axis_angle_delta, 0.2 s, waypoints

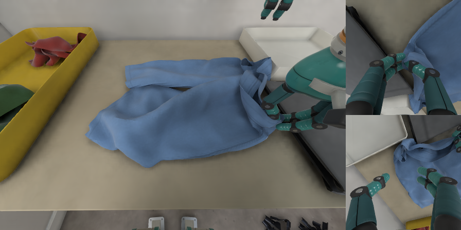R 535 -217 172, 0 0 -100, -94 34 0, 59, tips 0 -39 146, 12 38 147, -12 38 147. L 321 -225 36, 5 -13 -99, 50 86 -9, 0, tips 0 8 145, 12 -4 145, -12 -2 146. Base. Head 0 54. Camera 181 0 249, 58 0 -81, 0 -100 0

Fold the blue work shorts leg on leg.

right position: 0.1 0.0 -1.2; rotation: 0.00 0.00 1.00 0.5; gripper: 3.6; thumb: 0.0 1.2 0.0; index: 0.0 -1.1 0.0; middle: 0.0 -1.2 0.0
left position: 0.0 0.0 0.0; thumb: 0.0 -2.8 -1.8; index: 0.0 2.1 -1.2; middle: 0.0 2.0 -1.2
